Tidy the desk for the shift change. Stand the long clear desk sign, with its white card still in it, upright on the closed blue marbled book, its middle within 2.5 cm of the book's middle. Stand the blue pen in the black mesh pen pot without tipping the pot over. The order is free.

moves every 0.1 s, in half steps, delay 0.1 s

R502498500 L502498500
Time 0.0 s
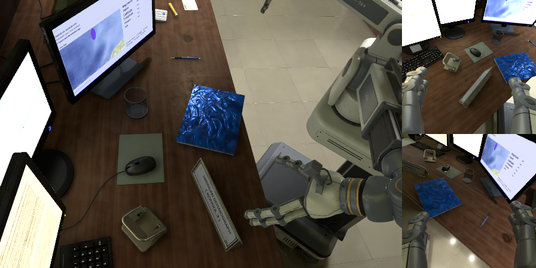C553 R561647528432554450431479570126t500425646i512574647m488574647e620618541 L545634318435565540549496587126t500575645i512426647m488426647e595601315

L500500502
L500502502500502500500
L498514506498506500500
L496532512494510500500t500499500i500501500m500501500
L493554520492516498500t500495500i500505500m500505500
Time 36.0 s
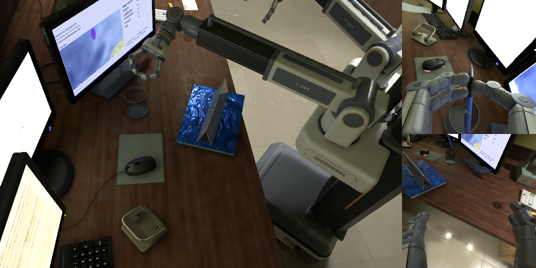C553 R575672553423554464447480582126t500425646i512574647m488574647e635643553 L462677440450540423413472541003t500512629i512492631m488492631e514653473

L486490496474514503500
L490490496480512503500
L496494496488506502500
L500496498496504502500
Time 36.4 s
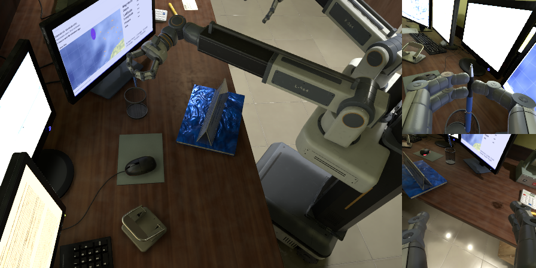C553 R575672553423554464447480582126t500425646i512574647m488574647e635643553 L458675439441525423419480555003t500512629i512492631m488492631e515659473

hold
hold
L500502500498500500500
L498512500498500498500
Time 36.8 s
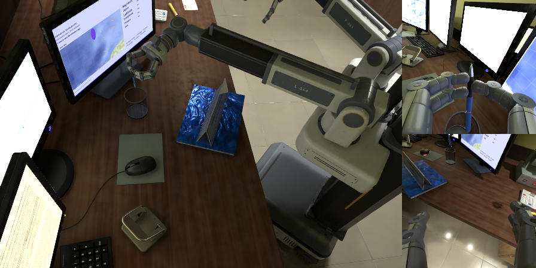C553 R575672553423554464447480582126t500425646i512574647m488574647e635643553 L458675439440523423420480557003t500512629i512492631m488492631e516660472

L496534506496500496500
L494554510496502492500
L490570514494504490500
L490574514494504490500
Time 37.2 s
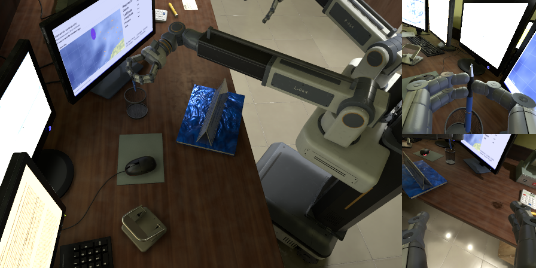C553 R575672553423554464447480582126t500425646i512574647m488574647e636643553 L457682441440522423420484558003t500512629i512492631m488492631e515666474

L490570514494502490500
L492560512494502492500
L494544508496502494500
L498528506
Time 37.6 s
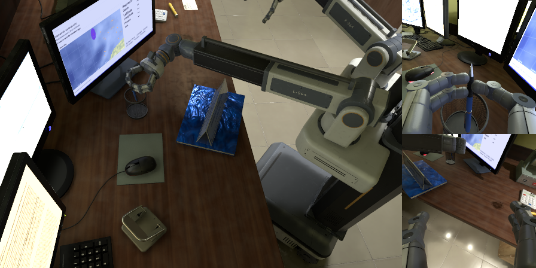C553 R575672553423554464447480582126t500425646i512574647m488574647e635643553 L455697444440522423420492560003t500512629i512492631m488492631e512679477

L500516504500500498500
L500506502i500504497m500505497
hold
hold
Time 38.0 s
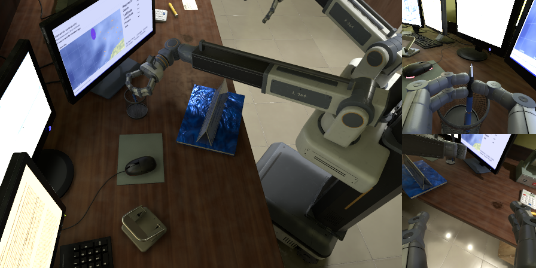C553 R575672553423554464447480582126t500425646i512574647m488574647e635643553 L454702445440523423420494560003t500512629i512492631m488492631e511683478

L502496498
hold
hold
L502496498
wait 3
L502496500t500497499i500502499m500502499
Lt500499500i500501500m500501500
